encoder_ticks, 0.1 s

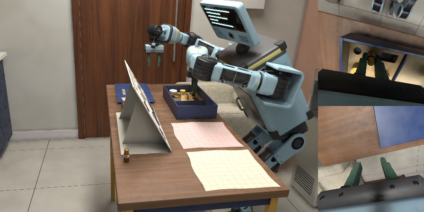R joints 143 61 -93 90 -80 105 -60, 525 -407 137, 0 0 -100, 100 -1 0, 48. L joints 133 -6 -87 99 -79 90 -74, 343 -116 58, 0 0 -100, 0 100 0, 19. Torso joints 324. Base. Camera 859 1498 589, -18 -92 -35, -98 18 4
3676,2743,990,3071,1139,3241,1368,48,3563,1978,1062,3180,1147,3077,1204,19,324,0,0,2048

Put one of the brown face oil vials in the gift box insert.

3676,2744,990,3071,1139,3241,1368,48,3561,1976,1059,3180,1145,3075,1206,13,324,0,0,2048
